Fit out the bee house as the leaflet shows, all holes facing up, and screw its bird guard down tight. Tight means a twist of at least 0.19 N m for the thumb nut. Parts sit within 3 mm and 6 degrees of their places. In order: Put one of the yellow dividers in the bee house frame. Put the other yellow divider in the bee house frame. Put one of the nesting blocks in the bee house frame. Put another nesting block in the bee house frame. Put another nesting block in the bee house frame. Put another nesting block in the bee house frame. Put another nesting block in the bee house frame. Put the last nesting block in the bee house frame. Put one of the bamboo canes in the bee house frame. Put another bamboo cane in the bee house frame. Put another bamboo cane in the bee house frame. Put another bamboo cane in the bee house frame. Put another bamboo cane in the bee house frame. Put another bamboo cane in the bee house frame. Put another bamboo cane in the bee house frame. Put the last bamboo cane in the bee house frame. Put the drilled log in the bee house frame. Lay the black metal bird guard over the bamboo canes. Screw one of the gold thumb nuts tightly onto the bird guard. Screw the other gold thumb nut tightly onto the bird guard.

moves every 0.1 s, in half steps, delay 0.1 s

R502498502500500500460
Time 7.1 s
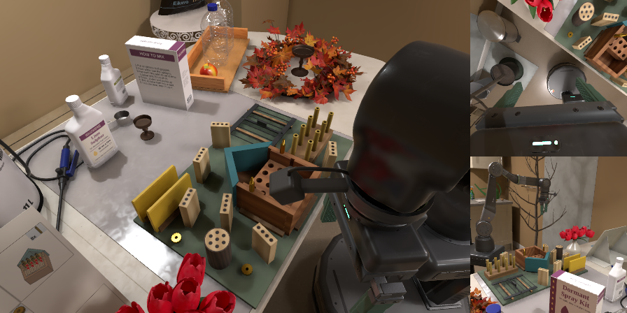C547 R535590287500600500494500600110e614511330

R496500508500498500460
R485500515500494500460
R465500531500488500500
R444498548500482500500
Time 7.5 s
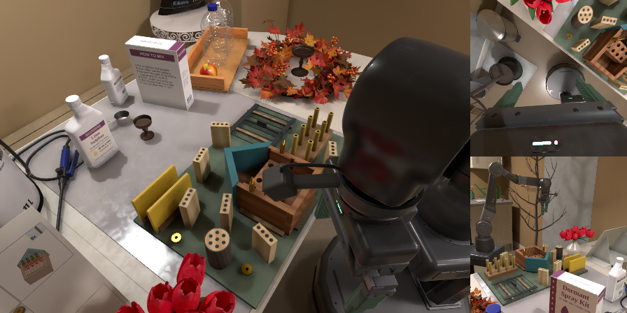C547 R532590290500600500490500600100e614511330

R426498565500476500460
R415500577500472500462
R411500581500468500500
R411498581500468502500
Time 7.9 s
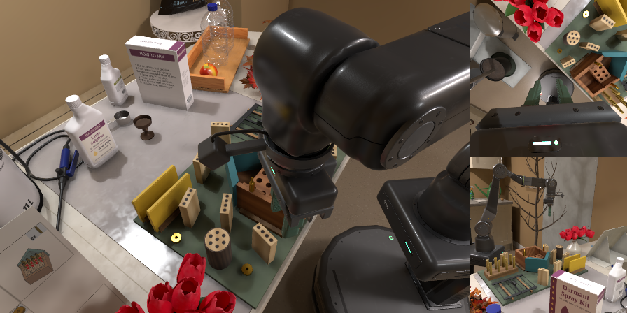C547 R516590305501600500471500596032e604513330

R411498581500468502500
R411498581502468502500
R411500581502470502500
R411502581500470500500
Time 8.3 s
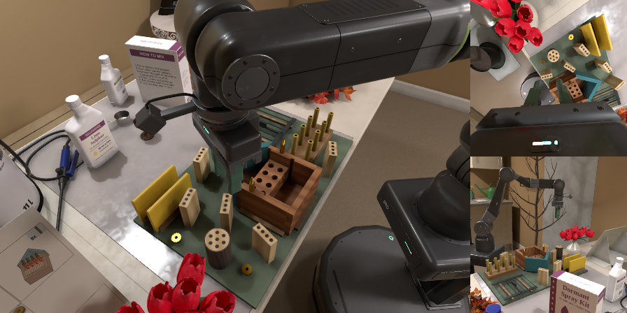C547 R496589322500600500449500586032e590518332

R411506579500468500500
R413514579500468502500
R417526577500470502500
R419540575502472502500
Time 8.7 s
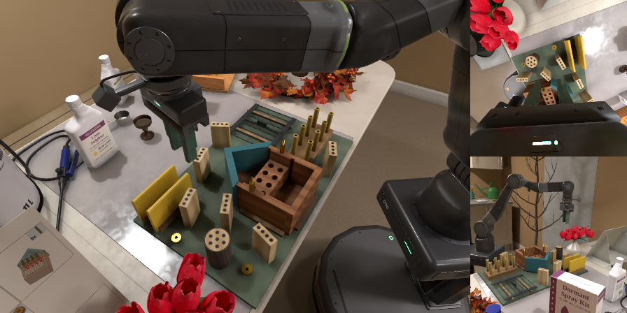C547 R477592340500600499430501572032e572528337

R432562564502476502500
R448582550500480502500
R467588531500488500500
R485584515500494500500
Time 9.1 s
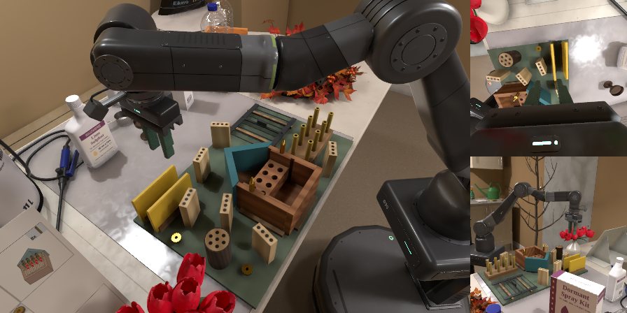C547 R463607354500600500419501559032e556541342

R496574504
R500566500
R500560500
R502556500
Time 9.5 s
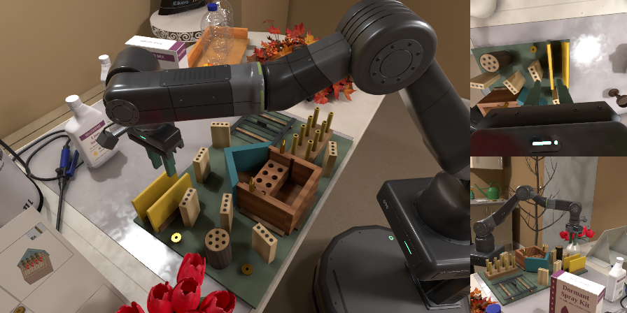C547 R462623355501600500418501557032e552546343

R502540500
R502518500
hold
hold
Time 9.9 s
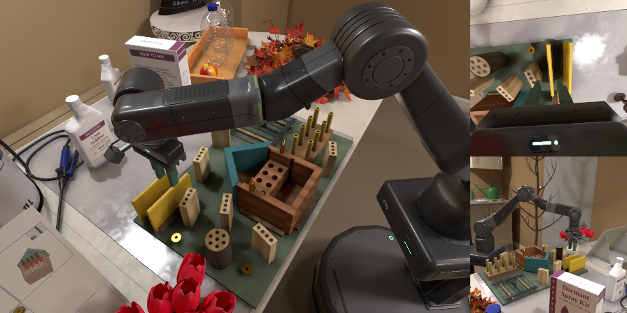C547 R462631355500600500418501557032e550548343

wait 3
R504498498
R504496498
hold
hold
R502500500
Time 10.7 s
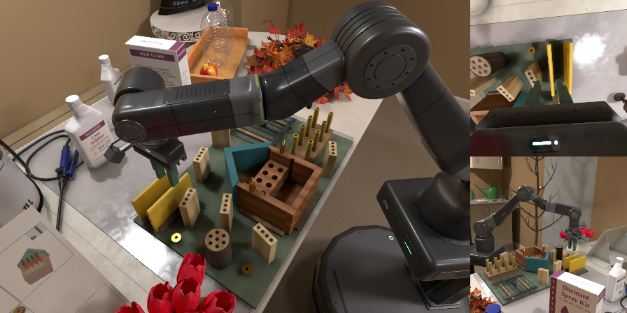C547 R462630354500600500418501557032e551548343

R502510502
R500522504
R500540508
R500552510
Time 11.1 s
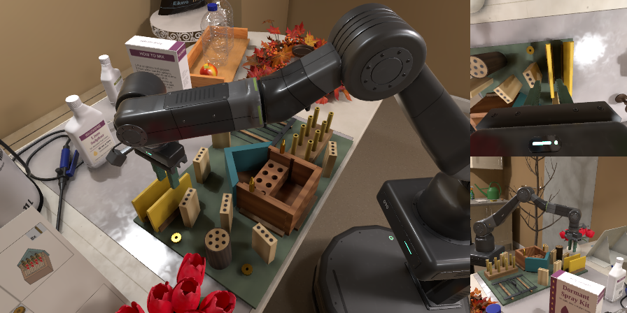C547 R462635355500600500418501557032e549549343

R500550508
R500540504
R502532500
R502524500
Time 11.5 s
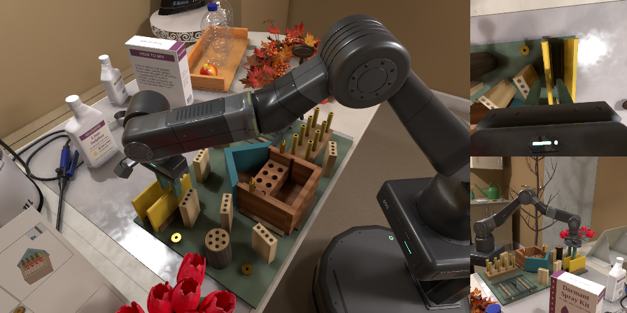C547 R461644356501600500418501557032e547552344

R502512500
hold
hold
R502498500500500502468
hold
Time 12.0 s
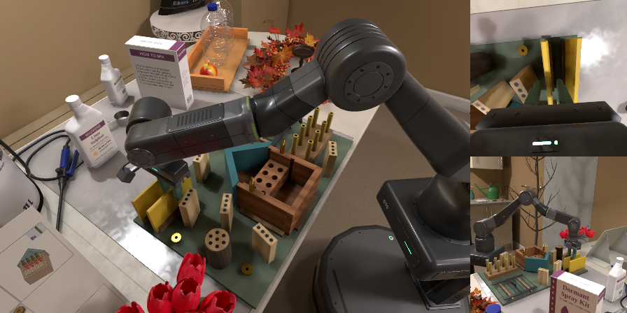C547 R461647357500600500418500557032e546553344

hold
hold
hold
hold
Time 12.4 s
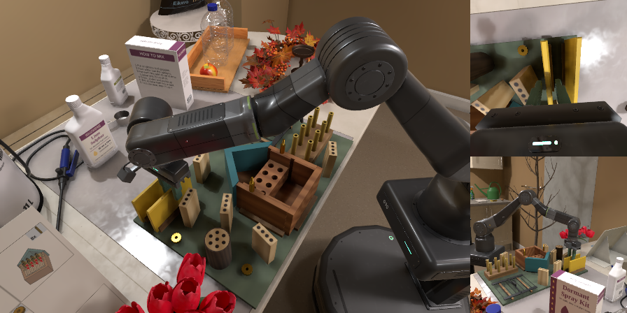C547 R461647357500600500418500557016e546553344

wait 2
R502496498
R502488500
R502476500
R502452500
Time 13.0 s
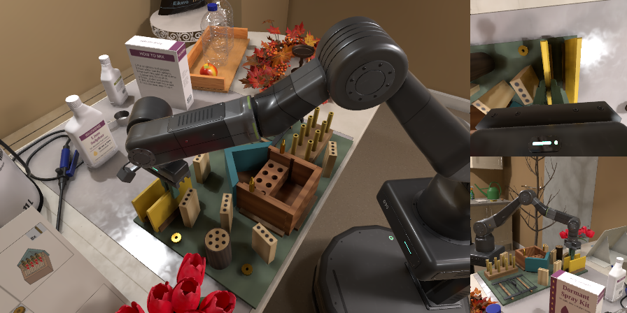C547 R461646356500600500418500557009e547553343

R502434498
R502430498
R502438500
R502464500
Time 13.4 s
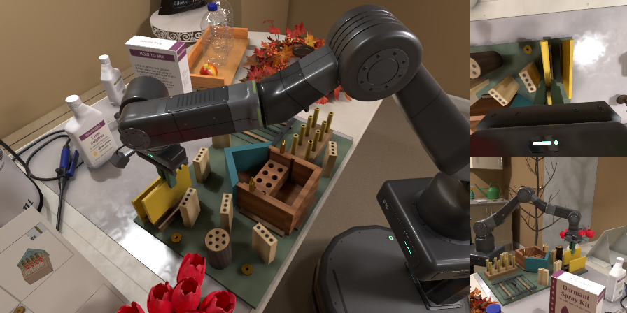C547 R461632356500600500418500557009e550548344

R502488500
hold
hold
R514468504
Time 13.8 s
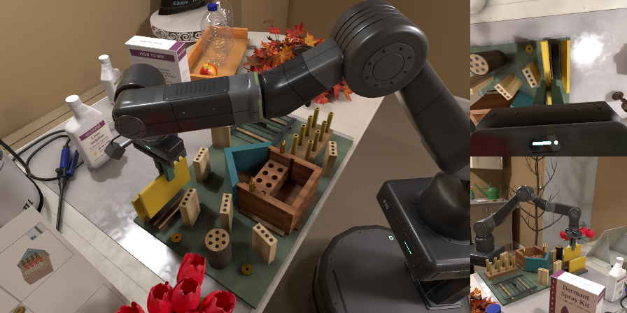C547 R461630356500600500418500557009e551548344

R532442511
R565438524
R595456535
R611472544
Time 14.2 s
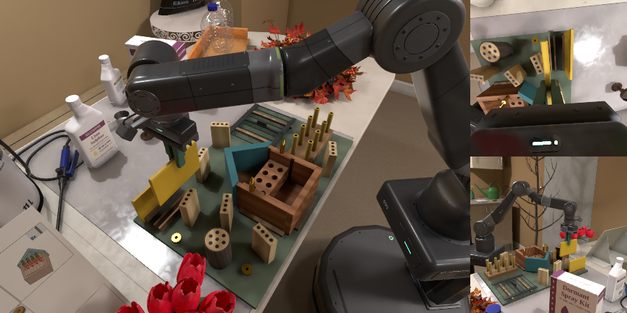C547 R471620360499600500418500557009e558539345

R616488546
R618498546
R616500544
R609500540
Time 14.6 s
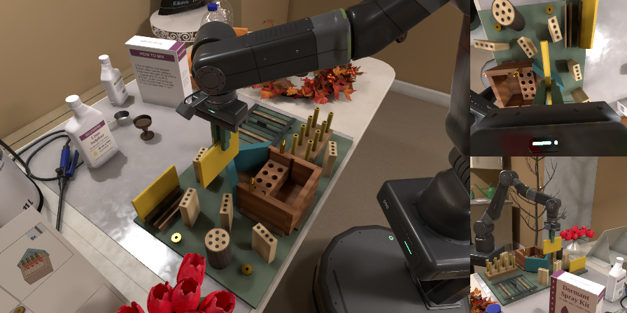C547 R497618369499600499418500557009e578524349

R597500537
R571500527
R543502516
R520508507
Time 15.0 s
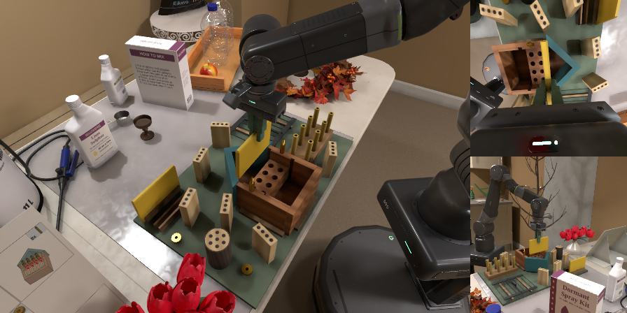C547 R516618376499600500418500557009e594516351

R506514502
R500510500
hold
hold
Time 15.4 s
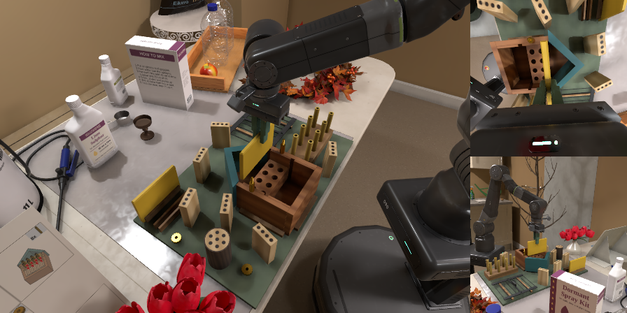C547 R516620377500600500418500557009e593516352

hold
R500504500
R498510500
R498516500
R500520498
R502532498
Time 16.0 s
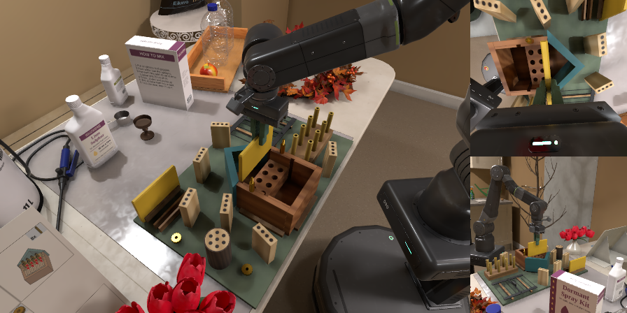C547 R515623377500600500418500557009e591517352

R504546500
R502558500
R502560498
R502556498
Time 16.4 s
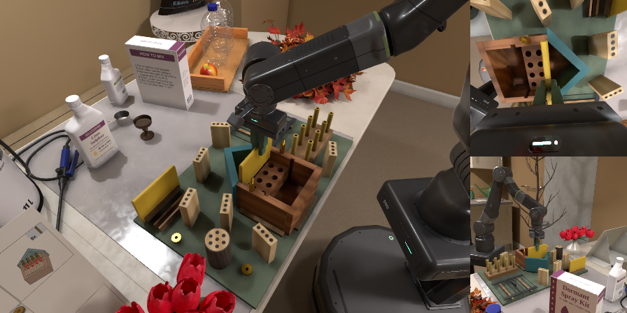C547 R516634376500600500418500557009e584520352

R502546498
R502530498
R500516500
R502508500
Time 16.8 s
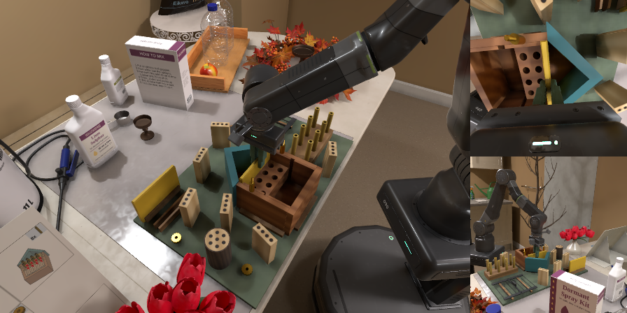C547 R516643376500600500418500557009e580522353

R502502498
hold
hold
R502500498500500500515
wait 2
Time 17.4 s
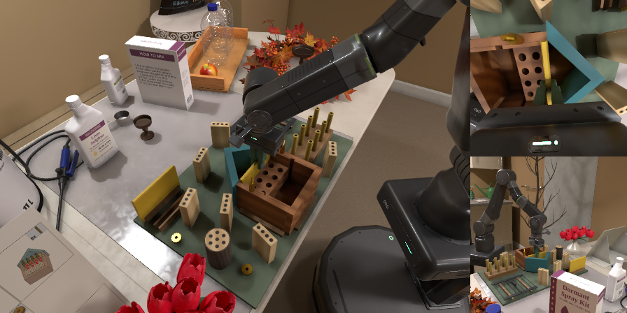C547 R516644376500600500418500557009e580523353

hold
hold
hold
R502490500
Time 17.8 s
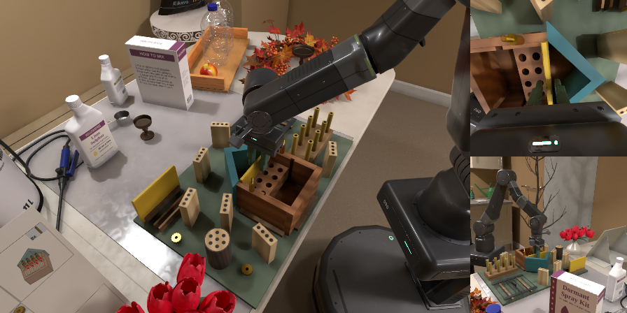C547 R516644376500600500418500557024e580523353

R500478500
R492456498500500500508
R480432495
R454424488
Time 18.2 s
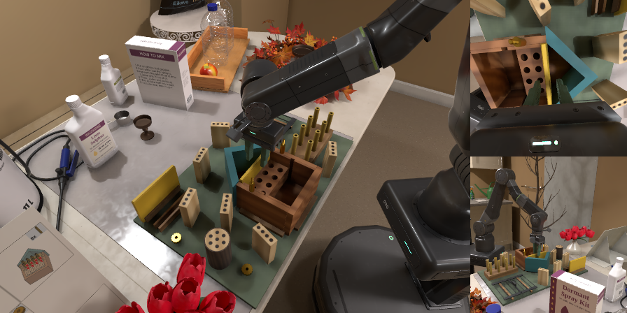C547 R514638376500600500418500557032e582521352

R423438481
R399464476
R385488474
R381502472
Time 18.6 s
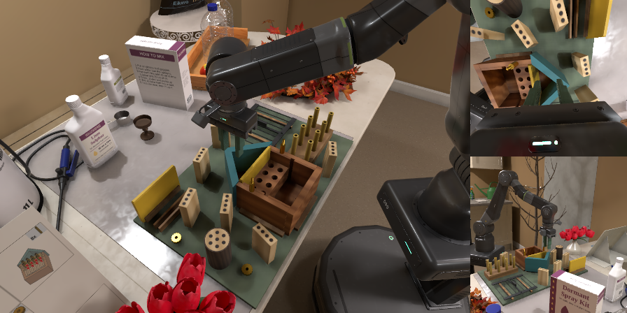C547 R496626372500600500418500557032e577524351

R381506472
R385508472
R385512472
R393514474
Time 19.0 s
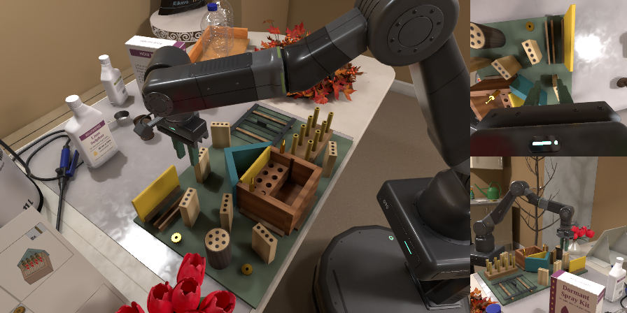C547 R466628366501600500418501557032e553544348

R409516481
R436522486
R468530493
R490530498
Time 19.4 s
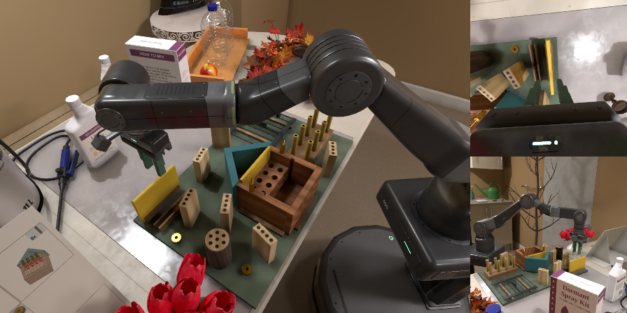C547 R452633363500600500418501557032e543559347

R498524500
R500516500
hold
R502500500
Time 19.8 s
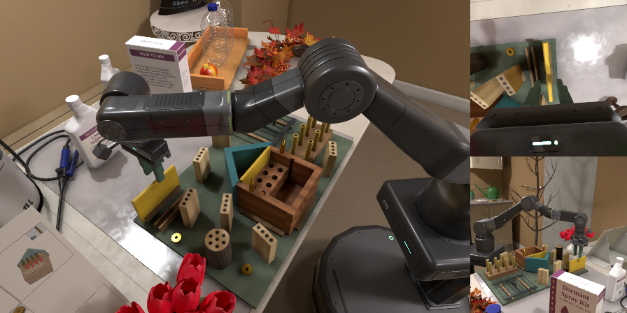C547 R451638363500600500418500557032e541562347

hold
hold
R502508500
R502518500
R502530502
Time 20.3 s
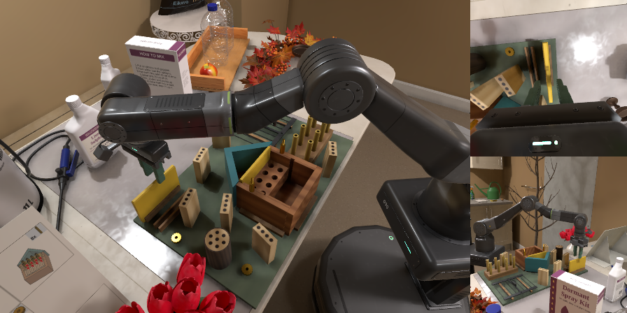C547 R451639363500600500418500557032e541562347

R502536502
R504532500
R504522498
R502510498
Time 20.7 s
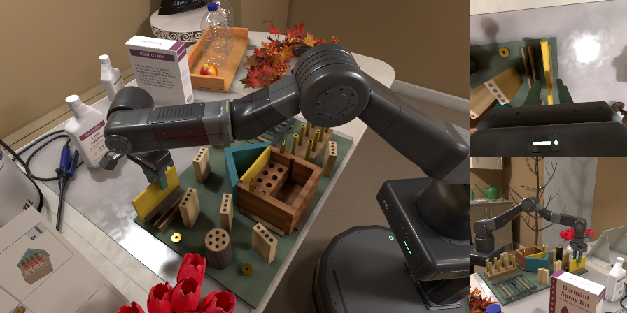C547 R451647364500600500418500557032e539564347

hold
hold
R502498500500500500468
hold
R502498500
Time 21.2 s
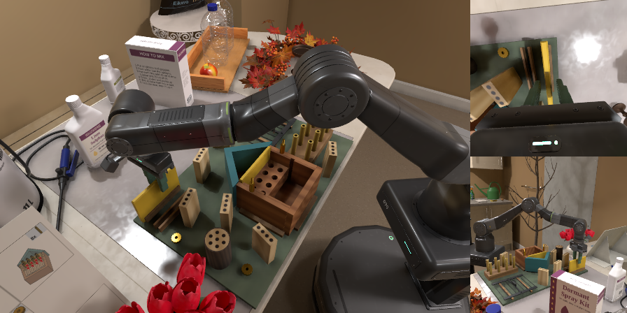C547 R451647364500600500418500557025e539565347

hold
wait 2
R502496500
R502486500
R502474500
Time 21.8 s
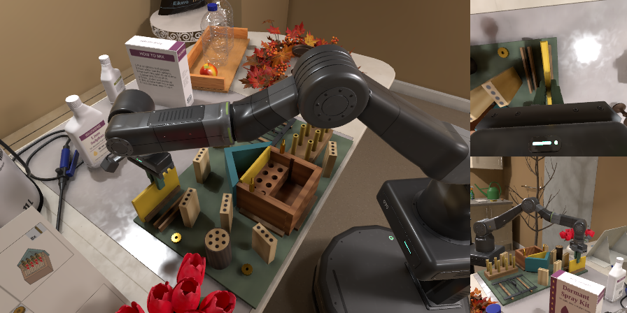C547 R451647364500600500418500557009e539564347

R502454500
R502436500
R502430498
R502436498
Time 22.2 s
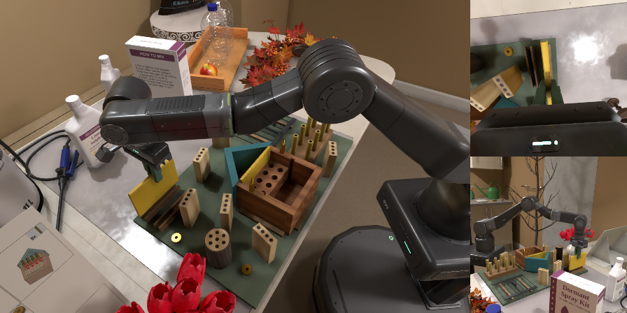C547 R451638364500600500418500557009e541562347

R502462500
R502488500
hold
hold
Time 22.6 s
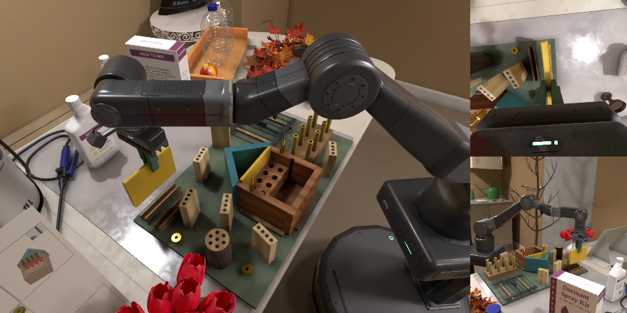C547 R451630364500600500418500557009e542560347

R506466500
R516436501
R540418501
R566418504
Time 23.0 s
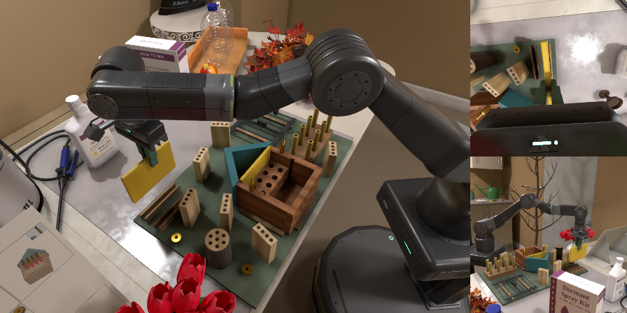C547 R452623364500600500418500557009e544557347

R592432505
R610456504
R618474504
R618484504
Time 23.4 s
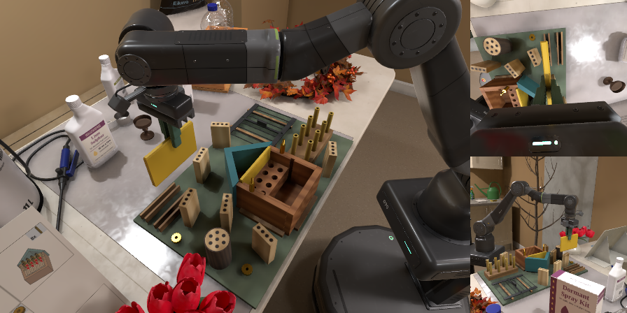C547 R471610364499600500418500557009e561536347

R620488506
R620490508
R620490506
R620490506
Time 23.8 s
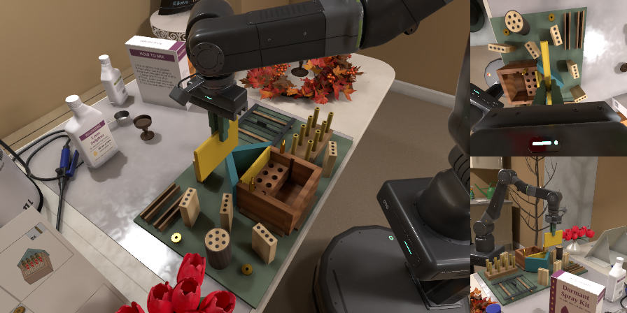C547 R500607365499600500418500557009e589517348

R620496506
R614506504
R590526503
R560542504
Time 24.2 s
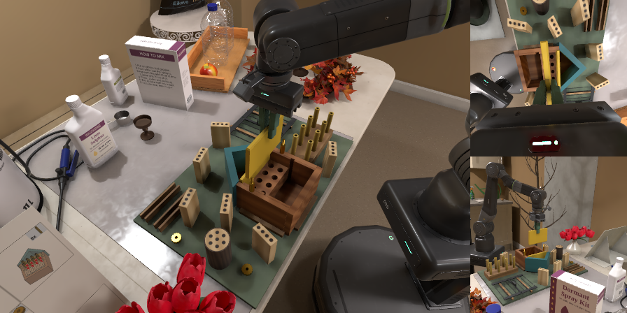C547 R525608366499600500418500557009e608511347

R530554503
R510554500
R502542500
R500526500
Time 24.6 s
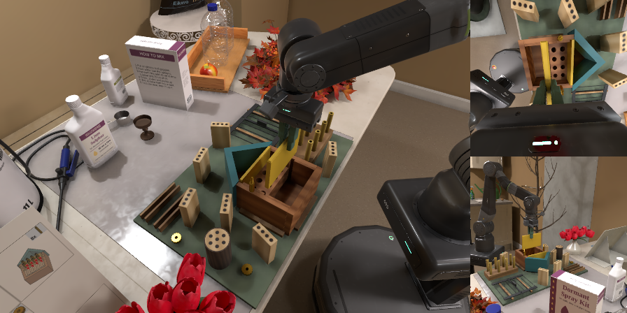C547 R530619366500600500418500557009e606511348

R500512500
hold
R502498498
hold
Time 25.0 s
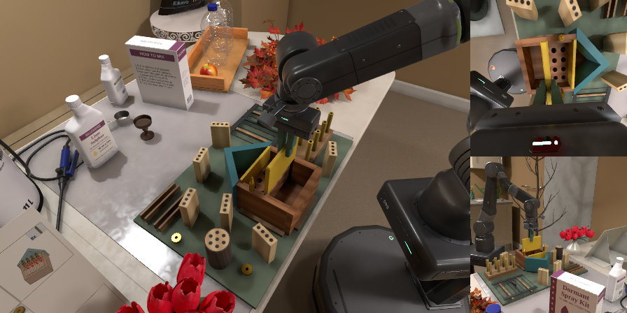C547 R530622366500600500418500557009e605512348

R502500500
R502506500
R502514500
R502528500
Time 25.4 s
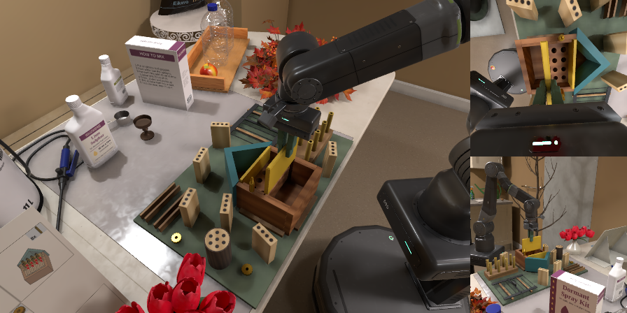C547 R530622366500600500418500557009e605512348

R502542500
R500554500
R500562500
R502560500
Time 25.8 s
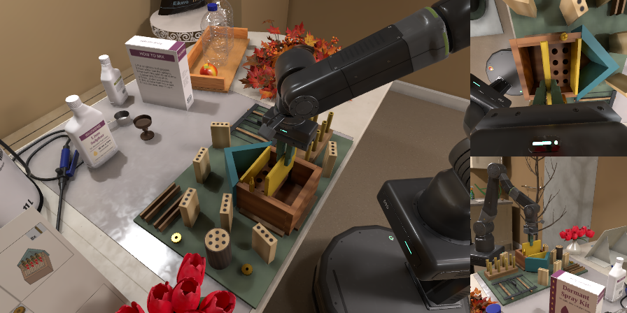C547 R530631366500600500418500557009e599513348

R504554500
R502538500
R502520500
R502506498
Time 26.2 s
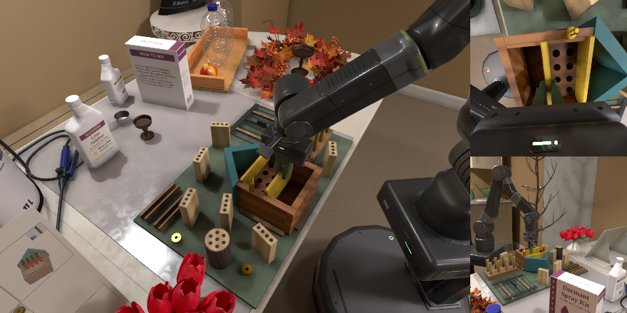C547 R530644366500600500418500557009e590517348

hold
hold
R502498500
R502500500500500500515
hold
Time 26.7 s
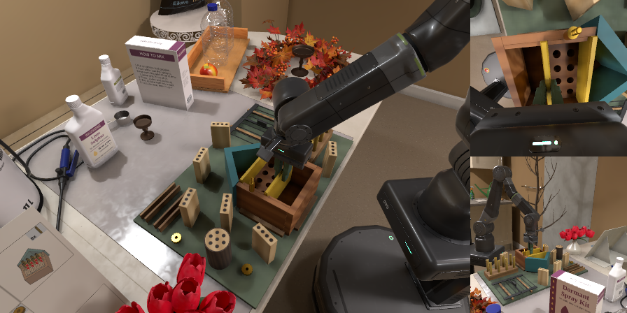C547 R530644366500600500418500557009e590517348

hold
hold
hold
hold
R502496500
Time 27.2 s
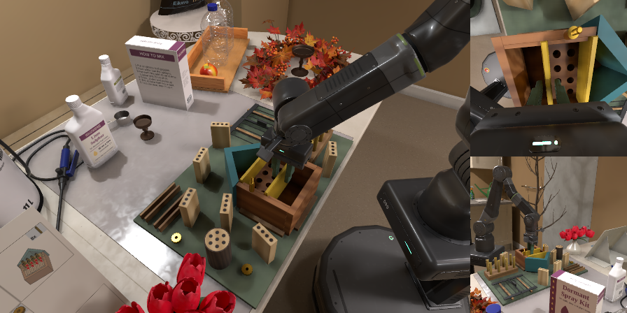C547 R530644366500600500418500557024e590517348

R500484500
R498466498500498500512
R488438492500494500500
R473418481500488500500
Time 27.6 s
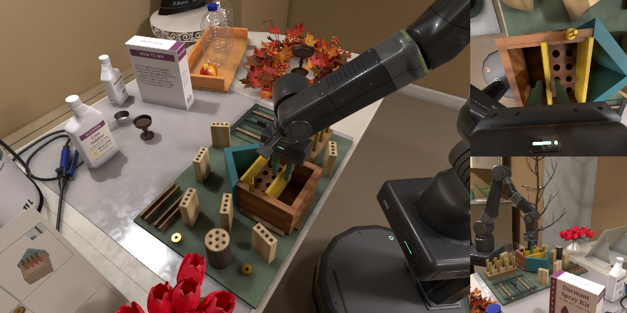C547 R530641366500600500418500557024e592516348

R445424462500476500500
R418444447500466500500
R400470436500460500500
R396494434500460500500
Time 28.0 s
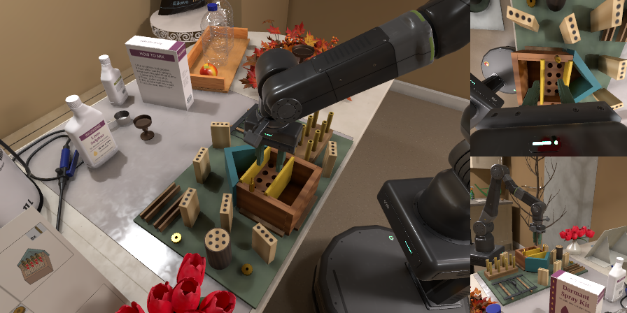C547 R515624357500600500408500539036e590517344

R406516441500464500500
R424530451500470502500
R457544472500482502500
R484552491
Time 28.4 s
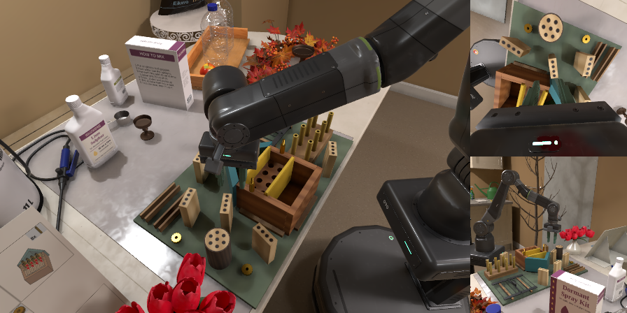C547 R496629346500600501401500515036e575525339

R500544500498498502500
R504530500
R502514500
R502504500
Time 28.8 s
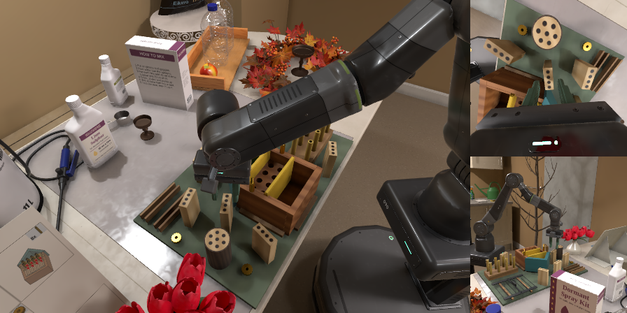C547 R495637345500600500401500513036e572528339

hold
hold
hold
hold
